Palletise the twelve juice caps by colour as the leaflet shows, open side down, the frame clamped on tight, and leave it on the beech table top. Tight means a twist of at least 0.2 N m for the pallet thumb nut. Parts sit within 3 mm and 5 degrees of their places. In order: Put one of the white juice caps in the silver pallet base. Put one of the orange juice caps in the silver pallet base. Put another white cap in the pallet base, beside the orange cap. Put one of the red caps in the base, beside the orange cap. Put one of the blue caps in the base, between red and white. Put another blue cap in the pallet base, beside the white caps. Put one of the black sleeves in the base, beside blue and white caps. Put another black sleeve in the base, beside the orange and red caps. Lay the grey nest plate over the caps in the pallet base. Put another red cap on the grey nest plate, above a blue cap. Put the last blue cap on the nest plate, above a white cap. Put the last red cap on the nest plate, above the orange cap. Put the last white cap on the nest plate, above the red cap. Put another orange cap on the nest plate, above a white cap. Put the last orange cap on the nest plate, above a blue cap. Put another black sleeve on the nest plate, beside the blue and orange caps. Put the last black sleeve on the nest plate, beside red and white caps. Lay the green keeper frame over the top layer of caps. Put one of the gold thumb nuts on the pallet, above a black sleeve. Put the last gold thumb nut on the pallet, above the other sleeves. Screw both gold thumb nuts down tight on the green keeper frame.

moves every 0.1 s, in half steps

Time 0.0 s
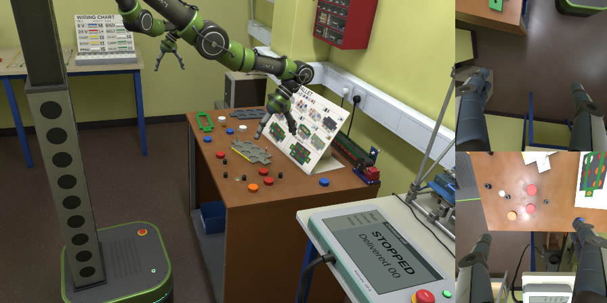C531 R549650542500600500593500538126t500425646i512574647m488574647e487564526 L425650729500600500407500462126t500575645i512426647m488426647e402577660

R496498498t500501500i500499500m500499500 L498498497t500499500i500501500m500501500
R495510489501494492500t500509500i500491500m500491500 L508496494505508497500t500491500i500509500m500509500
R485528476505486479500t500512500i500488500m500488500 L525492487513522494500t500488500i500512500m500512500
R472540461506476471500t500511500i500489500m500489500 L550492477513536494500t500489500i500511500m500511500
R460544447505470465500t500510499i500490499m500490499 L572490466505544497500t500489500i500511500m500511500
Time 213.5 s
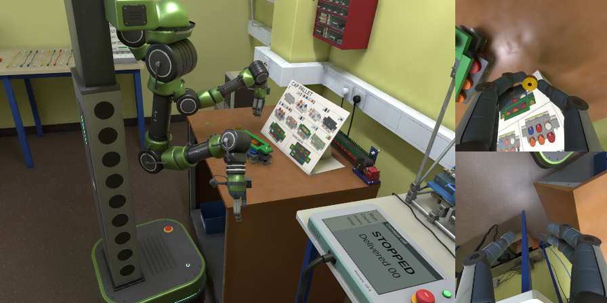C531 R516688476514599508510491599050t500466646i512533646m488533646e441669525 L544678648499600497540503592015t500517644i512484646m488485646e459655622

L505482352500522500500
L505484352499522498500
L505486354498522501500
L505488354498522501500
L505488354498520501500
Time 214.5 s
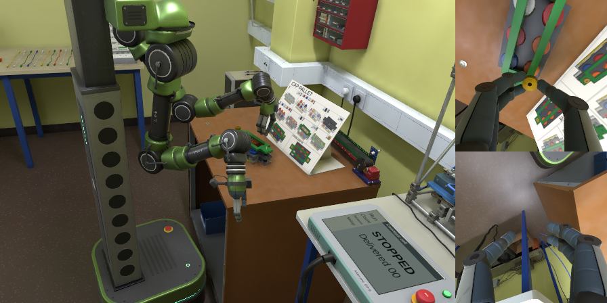C531 R516688476514599508510491599050t500466646i512533646m488533646e441669525 L547675592498600498564503577015t500517644i512484646m488485646e460654600

L504518402498514501500
L503526434497510500500
L500532466
L498526487
Li500514494
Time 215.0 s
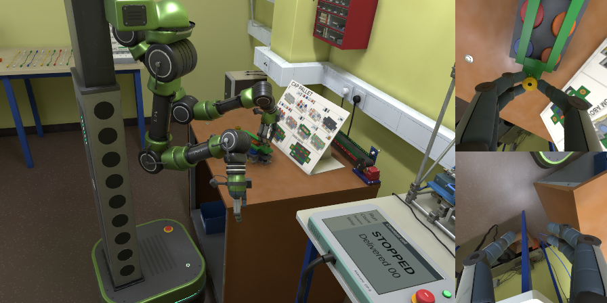C531 R516688476514599508510491599050t500466646i512533646m488533646e441669525 L548680582498600497568504573015t500517644i512484646m488485646e460653596

L497506500
hold
hold
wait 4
L497496502
hold
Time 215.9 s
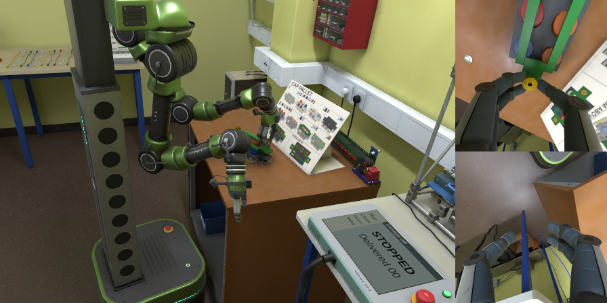C531 R516688476514599508510491599050t500466646i512533646m488533646e441669525 L548680582498600497568504573015t500517644i512484646m488485646e460654596

hold
L498498501
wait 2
L498502501
L498506501
L498510501
L498512501
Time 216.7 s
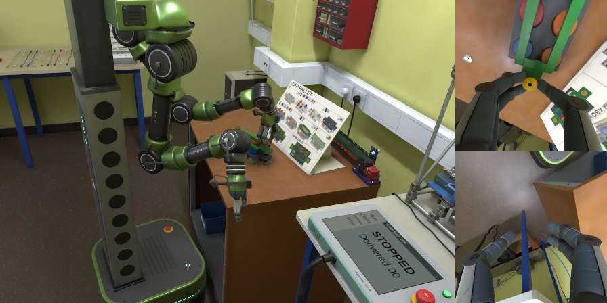C531 R516688476514599508510491599050t500466646i512533646m488533646e441669525 L548681582498600497568504573015t500517644i512484646m488485646e460654596

L497514502
L497516502
L497514502
hold
hold
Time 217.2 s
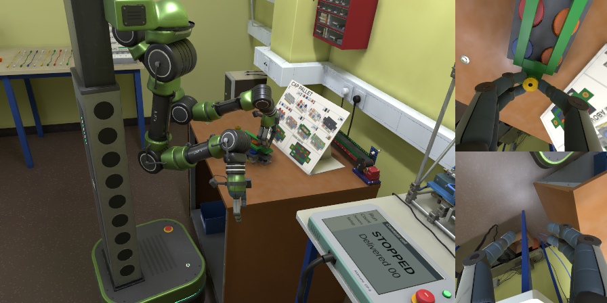C531 R516688476514599508510491599050t500466646i512533646m488533646e441669525 L548683582498600497568503573015t500517645i512485645m488486645e459654596

hold
Li500512496m500507498
hold
hold
L496502501504500499500
L496496501507500500500
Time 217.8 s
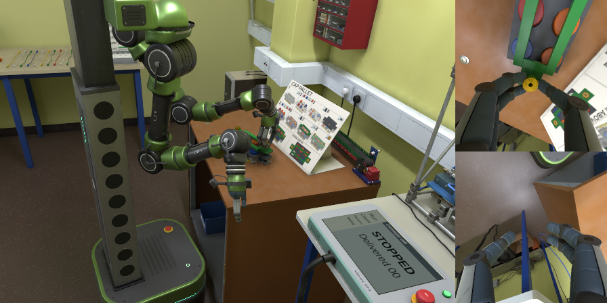C531 R516688476514599508510491599050t500466646i512533646m488533646e441669525 L548683582498600497568503573015t500517645i512485645m488486645e459654596

L494490499512500499500
L496484498513500501500
hold
hold
hold
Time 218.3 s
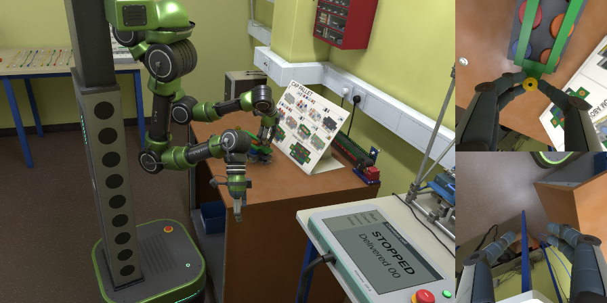C531 R516688476514599508510491599050t500466646i512533646m488533646e441669525 L548681582498600503568499573015t500517644i512484646m488485645e460653594

hold
hold
L499498498
L499502496497502500500
L499506496
L500510497
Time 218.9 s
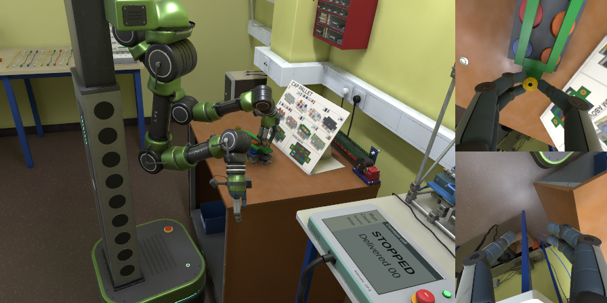C531 R516688476514599508510491599050t500466646i512533646m488533646e441669525 L548681581498600503569499573015t500517644i512484646m488485645e460653594

L500514500498500501500
L498516501
L498514501
hold
L498502501
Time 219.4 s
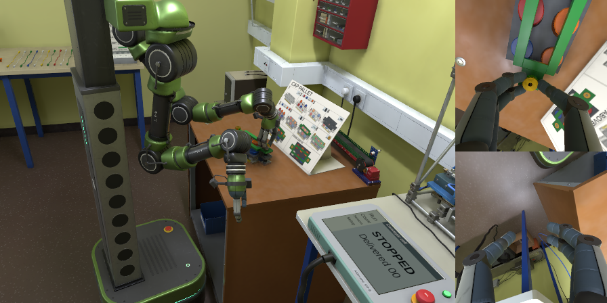C531 R516688476514599508510491599050t500466646i512533646m488533646e441669525 L548684581497600502569500573015t500517645i512484646m488485645e459654595

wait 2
Lt500494498i500506498m500504499
L497496502t500501500i500501500m500501500
L498494501t500502500i500499500m500499500
L497490500t500502500i500497500m500497500
L497482500t500503500i500496500m500496500
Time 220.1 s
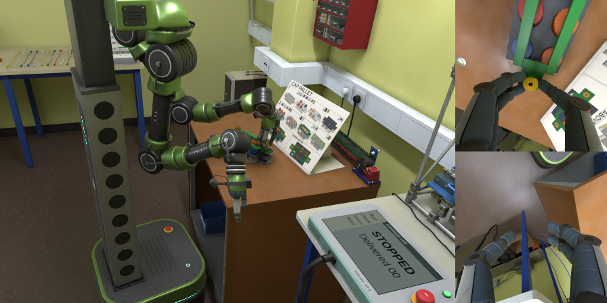C531 R516688476514599508510491599050t500466646i512533646m488533646e441669525 L548683581497600502569500573021t500520645i512482646m488483646e460653595

L497472500t500506500i500492500m500492500
L496454501499498498500t500506500m500492500
L496440498499494498500
L495438486495482493500m500497501
L492448471495470489500t500501501m500498501
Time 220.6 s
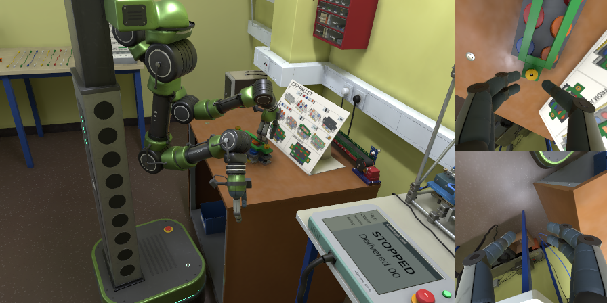C531 R516688476514599508510491599050t500466646i512533646m488533646e441669525 L548675580499600501565500576035t500526645i512475646m488475646e461652594

L490464458492462486500
L489478449494458485500
L489496449494456485500
L490508451494458485500
L491510467495470489500
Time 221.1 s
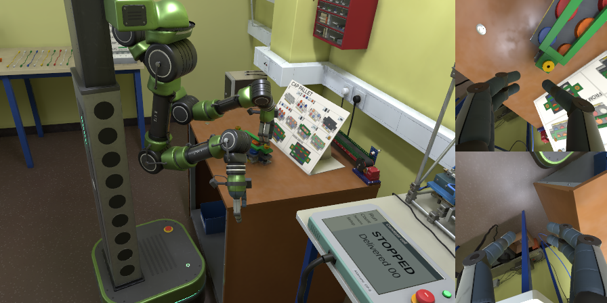C531 R516688476514599508510491599050t500466646i512533646m488533646e441669525 L546672571510599498542498591036t500527646i512475646m488474647e461651589

L494506482497482492500
hold
hold
L497500500
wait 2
L497500500
